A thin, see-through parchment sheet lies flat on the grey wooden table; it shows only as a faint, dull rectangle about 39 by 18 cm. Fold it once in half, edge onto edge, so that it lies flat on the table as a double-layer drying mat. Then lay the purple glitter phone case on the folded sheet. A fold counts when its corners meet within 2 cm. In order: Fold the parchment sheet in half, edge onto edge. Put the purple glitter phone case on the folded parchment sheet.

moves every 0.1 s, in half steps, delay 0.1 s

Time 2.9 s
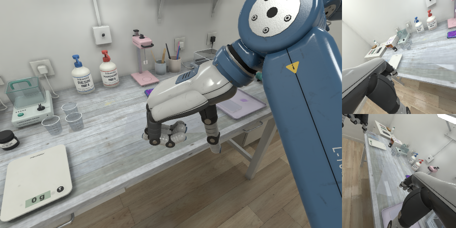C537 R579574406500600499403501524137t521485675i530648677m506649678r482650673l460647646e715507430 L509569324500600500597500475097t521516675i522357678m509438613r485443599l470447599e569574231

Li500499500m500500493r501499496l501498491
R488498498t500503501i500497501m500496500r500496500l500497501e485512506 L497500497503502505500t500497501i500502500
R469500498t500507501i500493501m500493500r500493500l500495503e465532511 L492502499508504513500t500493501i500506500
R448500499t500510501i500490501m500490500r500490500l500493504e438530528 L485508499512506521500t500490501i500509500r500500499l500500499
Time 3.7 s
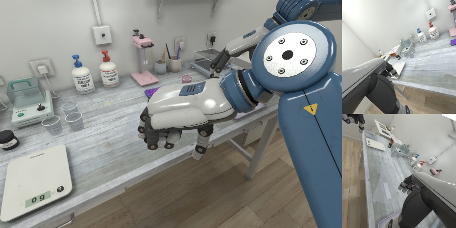C537 R564575406501600500403501524112t521500677i530633678m506633678r482634673l461638651e699511438 L503573325480598510593522472074t521500677i521371678m509438605r486443594l470444585e571575218

R441500499t500511500i500489500m500490500r500489500l500491503 L493520496515506524500t500489500i500511500e521504437
R446500499501502504500t500511500i500490500m500489500r500489500l500493503 L493520496514506522500t500489500i500511500
R448500499t500511500i500489500m500489500r500489500l500493502 L493522496514506522500t500490500i500511500
R443504500t500510500i500490500m500490500r500495500l500491501e454564487 L493526496515506524500t500490500i500511500
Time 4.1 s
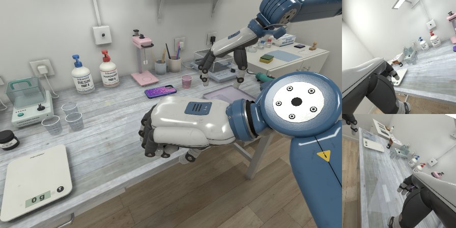C537 R551576406501600500403501525085t521513677i530619678m506619678r482620673l461628655e684509445 L500577326466592519587538470054t521487677i521385678m509438605r486443594l470444585e573576205

R435506499t500510500i500495500m500497500r500495500l500490500e450600466 L492532493516506527500t500490500i500510500
R427506497499500504500t500498500i500500499m500499500r500499500l500501499e443622449 L494536494518508529500t500490500i500505500
R419506496501500504500t500499500i500499500m500498500r500496500l500501500e431610449 L492542493519508532500t500490500i500506500
R415508497t500504500i500496500m500498500l500498500e422582461 L492546491518508534500t500497499i500507499
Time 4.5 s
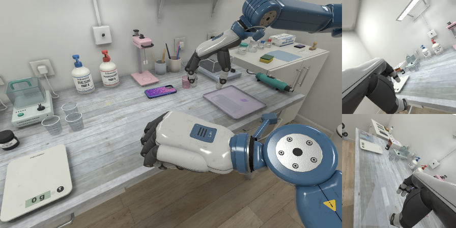C537 R537578407500600499403500525072t521520677i530613678m506614678r482614673l461620655e673527439 L497583326451582530577557471036t521474677i522395678m509438605r486443594l470444585e581577194

R415510497t501521497i500489499m500495499l500493500 L494550492520508534500t500501500i500501500
R418512498501502504500t500501500i500499500m500499500l500499500 L496550492520510534500t500499500i500501500
R425512498i500503500l500498500 L499550496517510531500t500494499i500505499e544510489
R430512500503502505500l500499500 L499548496516508529500t502479496i502521495m500500497r500499497l501500497e510500491
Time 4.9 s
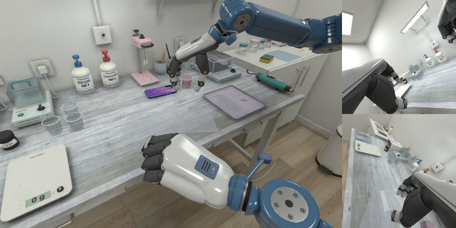C537 R520581407499600500403499526058t522529676i530607678m506610678r482612673l461617655e656540433 L495592325436565542560576475032t521472677i522398678m509438605r486443594l470444585e593578188

R430514500 L499548496516506529500t500499500i499500500m500500501r500499500l501500500e478492490
R427518499503500505500 L497550497517508531500t500504501m500500501r500500501l500500501e450486492
R425524498502502507500 L497550497517510531500t499509502e432484502
R424528500 L494552498519510532500
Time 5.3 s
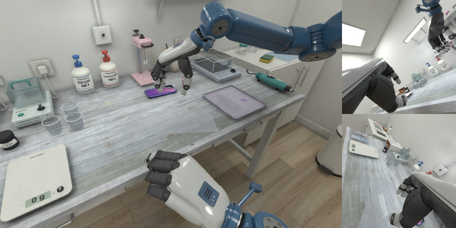C537 R504584407498600501403498526068t521522677i530611678m506611678r482612673l461615655e642546428 L494601325427545551542589481026t521467676i521401678m509438605r486443594l470444585e591577185

R426536500502502507500 L494552500519510532500
R429542499502502507500 L495552503516510533500i500499500
R439554499502502507500 L495548503516510533500
R452562499504502508500 L494546504517508531500
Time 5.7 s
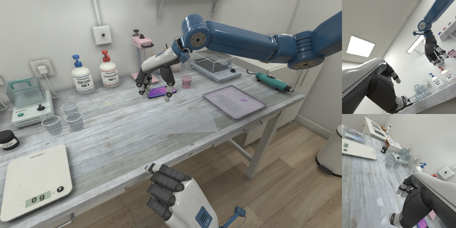C537 R489592407496600501404496527068t521522677i530611678m506611678r482612673l461615655e630551421 L493610325423520560519598491028t521468676i521399678m509438605r486443594l469444585e579575191

R469568498504502508500 L491546508514508526500
R484568499502502507500 L489550515510506520500
R496562499502502507500 L484550522504502512500
R501552498 L482542528501500504500
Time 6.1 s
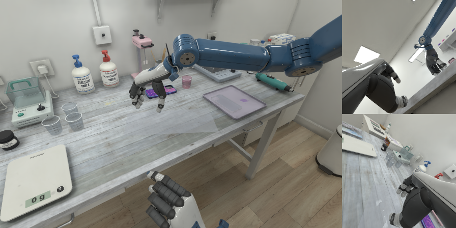C537 R482606407493600502404493528068t521522677i530611678m506611678r482612673l461615655e625555415 L491620328424500565500600500028t521468676i522399678m509438605r486443594l469444585e572576211

R503538497 L483528526
R505520497 L491514514
hold
hold
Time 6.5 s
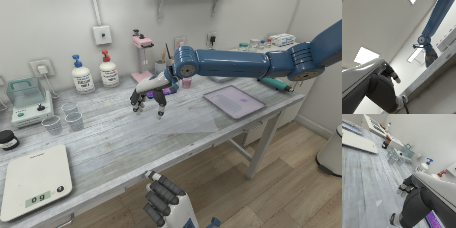C537 R482613407492600503404491528068t521522677i530611678m506611678r482612673l461615655e627558412 L488625332424499565499600501028t521468676i522399678m509438605r486443594l469444585e571575228

R501496498
hold
hold
R501496498 L503494499
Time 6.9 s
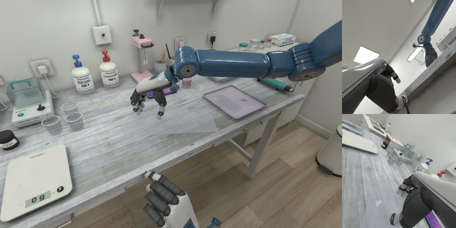C537 R482613407491600503404491528068t521522677i530611678m506611678r482612673l461615655e627558412 L488625332424500565500600500028t521468676i522399678m509438605r486443594l469444585e571575227

hold
R503494497
hold
hold
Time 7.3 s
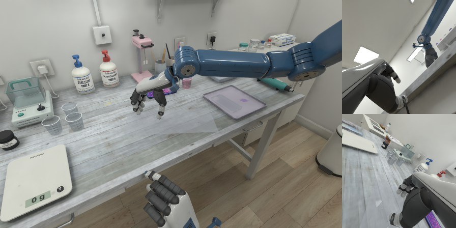C537 R482613407491600503404491528068t521522677i530611678m506611678r482612673l461615655e627558412 L489625332424500565500600500028t521468676i522399678m509438605r486443594l469444585e571575226

R501508498
R501520498
R501524498
R501516498
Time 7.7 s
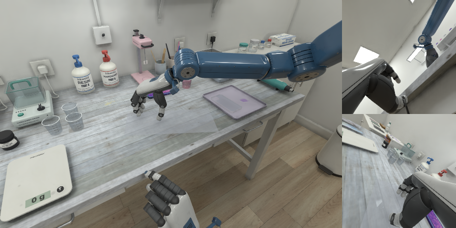C537 R482616407491600503404491528068t521522677i530611678m506611678r482612673l461615655e627559411 L489625332424500565500600500028t521468676i522399678m509438605r486443594l469444585e571575226

R501510496
R503508497
hold
hold
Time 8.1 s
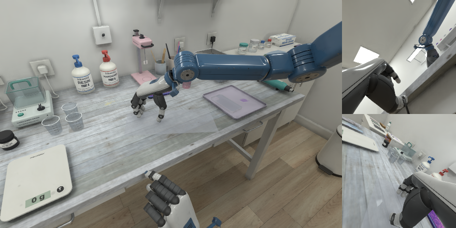C537 R482617407492600503404491528067t521522676i530611678m506611678r482612673l461615655e627559411 L489625332424500565500600500028t521468676i522399678m509438605r486443594l469444585e571575226

hold
R504506487501496503500
R508504475501492503500
R511504460499488502500
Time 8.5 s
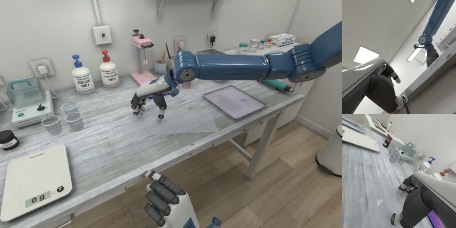C537 R482617406492600502404492526066t519524676i530611678m506611678r482612673l461615655e627559411 L489625332424500565500600500028t521468676i522399678m509438605r486443594l469444585e571575226

R513504449499486502500t503497501
R515504437500484500500t504497501
R519504432500482500500t504496501
R520506429499480502500t504496501e508500503
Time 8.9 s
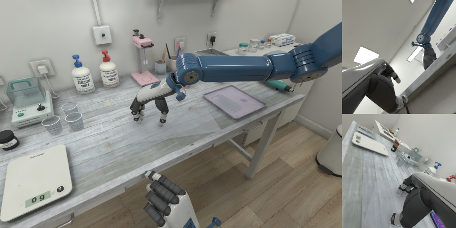C537 R484617396492600502402492516066t520524677i530611678m506611678r482612673l461615655e628559411 L489625332424500565500600500028t521468676i522399678m509438605r486443594l469444585e571575226

R520506429499480502500t504496500
R520506427500480500500
R520506427498480499500
R520506427497478501500t504497501
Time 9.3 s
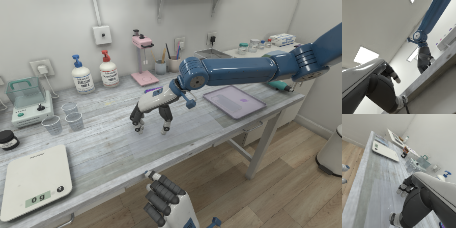C537 R487617383492600501400492502068t521522676i530611678m506611678r482612673l461615655e629559412 L489625332424500565500600500028t521468676i522399678m509438605r486443594l469444585e571575226

R522506427497478501500
R522506427497480501500
R522506429499482502500
R519506437497484501500
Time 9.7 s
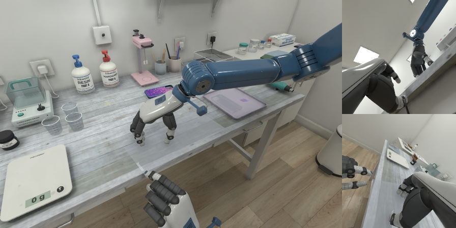C537 R491617369492600500401492487069t521521677i530611678m506611678r482612673l461615655e630559412 L489625332424500565500600500028t521468676i522399678m509438605r486443594l469444585e571575226

R517508444497484501500
R514508458497488501500t504499500
R513508468497492501500
R509508480
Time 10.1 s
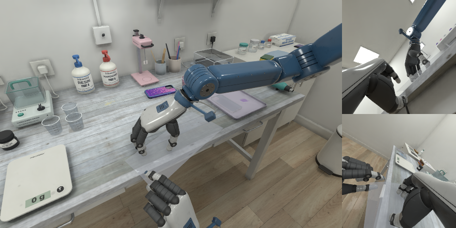C537 R493617360492600499403492477069t521521677i530611678m506611678r482612673l461615655e629559411 L489625332424500565500600500028t521468676i522399678m509438605r486443594l469444585e571575226

Rt504499500
Rt504500500
hold
R504504495
R504492495
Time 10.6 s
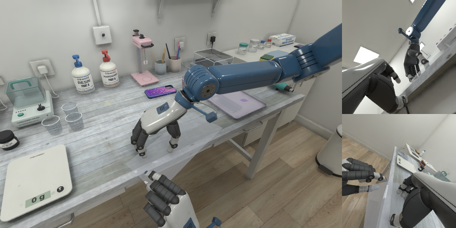C537 R494617358492600498403492476069t521521676i530611678m506611678r482612673l461615655e629559411 L489625332424500565500600500028t521468676i522399678m509438605r486443594l469444585e571575226

R507478498499500502500t504501501
R520470517501496503500t500501500
R538470538500490500500t497501500
R555480556500488500500
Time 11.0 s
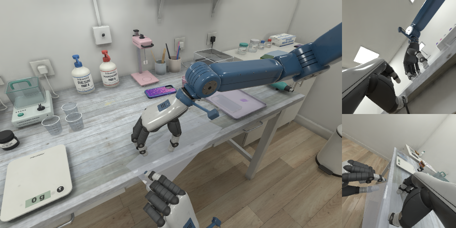C537 R495614359491600498404491475068t525521677i530611678m506611678r482612673l461615655e630558413 L488625332424500565500600500028t521468676i522399678m509438605r486443594l469444585e571575226

R563488570498488499500 L503496499
R570494574498490499500t499500500
R571496577498492499500
R572498575498492499500
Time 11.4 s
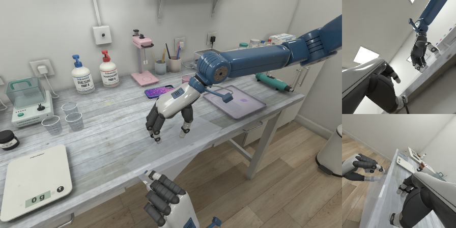C537 R507611373491600498406491467068t522522677i530611678m506611678r482612673l461615655e642547427 L489625332424500565500600500028t521468676i522399678m509438605r486443594l469444585e571575226

R569500576499492497500
R567504575501492498500
R565508570501490498500
R556514559499490497500
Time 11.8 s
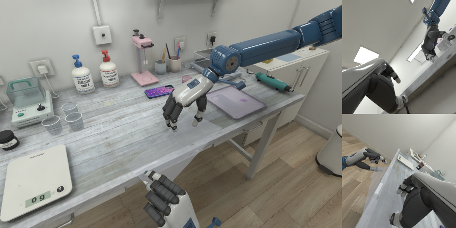C537 R521611388491600497408490462068t522522677i530611678m506611678r482612673l461615655e655533438 L489625332424500565500600500028t521468676i522399678m509438605r486443594l469444585e571575226

R542516546499490497500
R523522525
R508522507501496498500
R503518499
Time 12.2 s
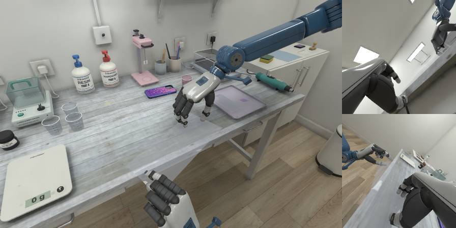C537 R530615398491600496411490456068t521522677i530611678m506611678r482612673l461615655e661523444 L489625332424500565500600500028t521468676i522399678m509438605r486443594l469444585e571575226

R501508498
R504506493500504500500
R509506486499508502500
R514506477499510502500
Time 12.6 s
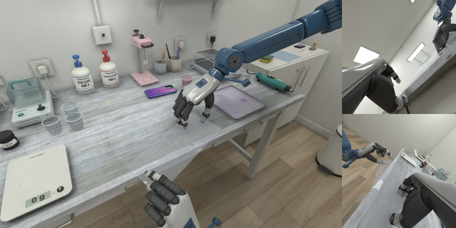C537 R530617398493600496411492456068t521522676i530611678m506611678r482612673l461615655e660524443 L489625332424500565500600500028t521468676i522399678m509438605r486443594l469444585e571575226

R518506472499512502500
R522506467499514502500
R522506465499516502500t504498501
R522506465499516502500t505498501
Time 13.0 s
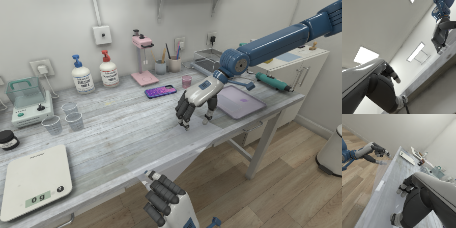C537 R532617394492600497407492463067t518523676i530611678m506611678r482612673l461615655e664526441 L489625332424500565500600500028t521468676i522399678m509438605r486443594l469444585e571575226

R518506472499514502500t506498501
R514506477499512502500
R512506483499510502500t507497500
hold
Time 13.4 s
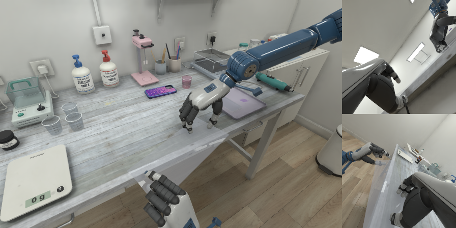C537 R535617389492600498404492472067t520523677i530611678m506611678r482612673l461615655e668531437 L489625332424500565500600500028t521468676i522399678m509438605r486443594l469444585e571575226

hold
R504506495
Rt505497501
hold
Rt505496501
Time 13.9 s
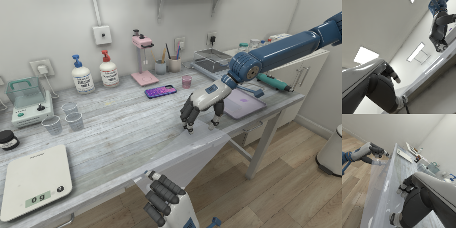C537 R536617388492600498404492474067t522523676i530611678m506611678r482612673l461615655e669533436 L489625332424500565500600500028t521468676i522399678m509438605r486443594l469444585e571575226

R502508494501502498500t504496501
R500510494503500492500
R500512494501500490500
R501512496501502492500
R503510499501506496500
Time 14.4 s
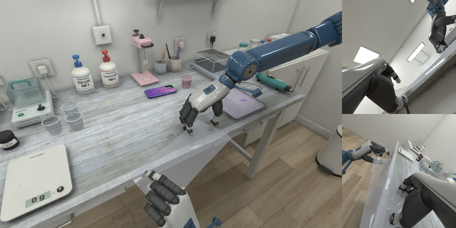C537 R536618388497600499404497474068t522522677i530611678m506611678r482612673l461615655e666534436 L489625332424500565500600500028t521468676i522399678m509438605r486443594l469444585e571575226

R504508499500510500500t503497500
R504506499499512502500t502497500
R504506501499512502500
R503506503501512503500t501498500
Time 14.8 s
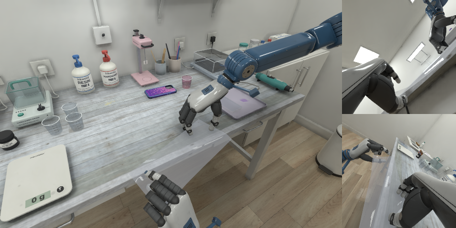C537 R536618388500600500402500479069t523521677i530611678m506611678r482612673l461615655e666536435 L489625332424500565500600500028t521468676i522399678m509438605r486443594l469444585e571575226

R504506501501512503500
R504506501501512503500m500501500
R502506501501512503500t500498501
R502506501499512502500t500499501
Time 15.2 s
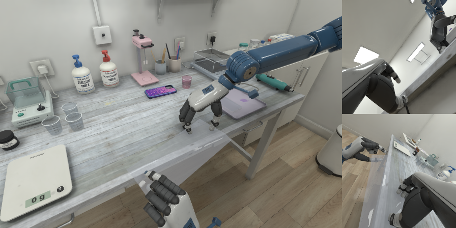C537 R535618389500600500401500487069t523520676i530611678m506611678r482612673l461615655e667538433 L489625332424500565500600500028t521468676i522399678m509438605r486443594l469444585e571575226

R504506501499512502500
R503506503501512503500e506514487
R504508501501512503500t501500500
Rt500501500
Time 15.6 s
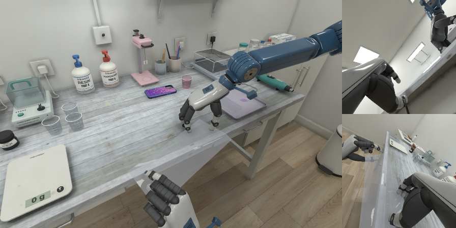C537 R535618390500600500400500495070t522520677i530611678m506612678r482612673l461615655e668540431 L489625332424500565500600500028t521468676i522399678m509438605r486443594l469444585e571575226

Rt500501500
R503506499
Rm500499500
Rt500501500
Rt500502500
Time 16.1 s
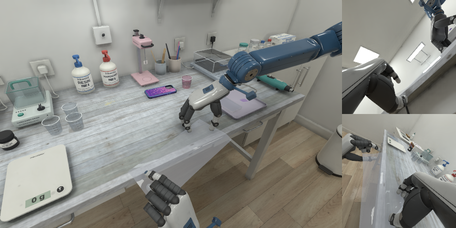C537 R535618390500600500400500497070t522520677i530611678m506612678r482612673l461615655e668541430 L489625332424500565500600500028t521468676i522399678m509438605r486443594l469444585e571575226

hold
hold
hold
Rt500503499 L508498490500496500500t500497500i500503500
L516496482500492500500t500495500i500504500
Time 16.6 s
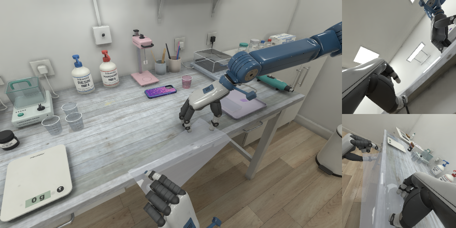C537 R535618390500600500400500497069t522520677i530611678m506611678r482612673l461615655e668541430 L489625332424500565500600500028t521468676i522399678m509438605r486443594l469444585e571575226

L520496477500490500500i500504500
Rt500504500m500501500 L518496477502488501500t500496500i500505500
L518496477502488501500t500497500i500505500
L520496479502490501500t500497500i500505500
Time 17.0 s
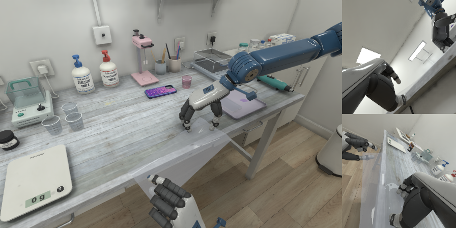C537 R535618390500600500400500497069t521521676i530611678m506611678r482612673l461615655e669541430 L492624328420500560500600500021t521463676i522403678m509439605r486443594l469444585e575577221

L520498479500490500500t500497500i500505500
L517498480502490501500t500496500i500505500
Rt500504500 L511498485t500496500i500505500
Lt500496500i500505500
